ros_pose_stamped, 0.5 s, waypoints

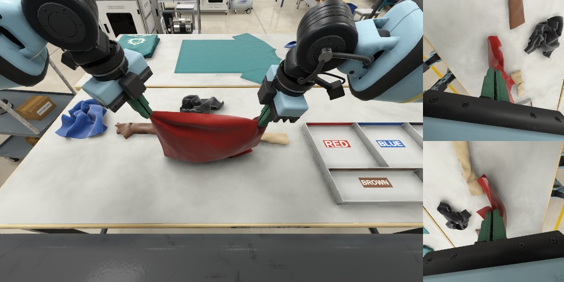R 460 -130 1061, 18 14 -97, -98 -6 -19, 2. L 460 158 1091, 18 -14 -97, 82 -52 22, 2. Base. Head 0 52. Camera 162 0 1359, 62 0 -79, 0 -100 0
right_pose: {position: {x: 0.4601, y: -0.1305, z: 1.0612}, orientation: {x: -0.729, y: 0.675, z: -0.018, w: 0.113}}
right_gripper: {position: 0.0021}
left_pose: {position: {x: 0.4600, y: 0.1577, z: 1.0913}, orientation: {x: 0.871, y: 0.479, z: 0.043, w: 0.105}}
left_gripper: {position: 0.0021}
base: {forward: 0.0000, left: 0.0000, turn_left: 0.000}
head: {pan: 0.000, tilt: 0.908}

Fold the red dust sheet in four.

right_pose: {position: {x: 0.4049, y: -0.1303, z: 1.0133}, orientation: {x: -0.742, y: 0.666, z: 0.012, w: 0.082}}
right_gripper: {position: 0.0000}
left_pose: {position: {x: 0.4063, y: 0.1553, z: 1.0441}, orientation: {x: 0.868, y: 0.490, z: 0.005, w: 0.085}}
left_gripper: {position: 0.0000}
head: {pan: -0.001, tilt: 0.907}
